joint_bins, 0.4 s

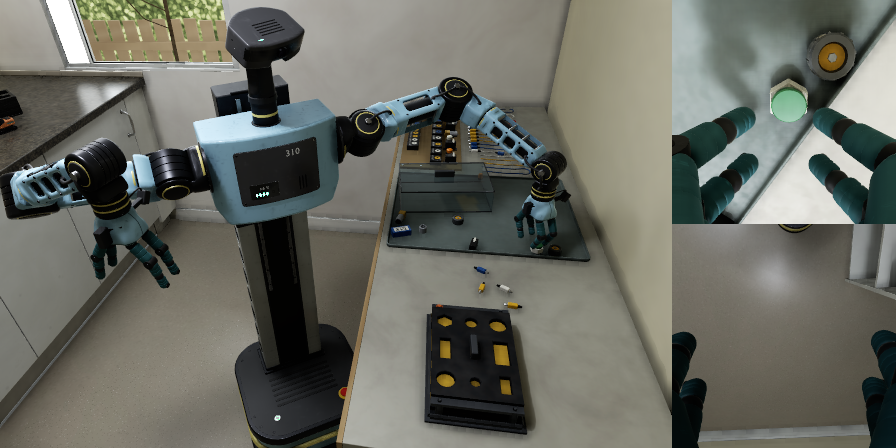R joints 148 83 -115 123 114 -113 -11, 329 -333 319, 0 0 -100, 57 82 0, 112, tips 19 -66 131, 19 66 131, -19 66 131, -19 -66 131. L joints 52 104 -80 82 -77 65 -26, 288 651 54, 1 0 -100, 100 -2 1, 37, tips 18 27 131, 19 -27 131, -19 -27 131, -19 26 131. Torso joints 678. Base. Camera 1100 -206 881, -77 27 -58, 36 93 -5

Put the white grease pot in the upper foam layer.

128 128 128 128 128 128 128 255 128 128 128 128 128 128 128 128 128 128 128 128 125 121 126 121 128 126 130 86 128 128 128 128 128 128 128 128 128 128 128 128 128 128 128 128
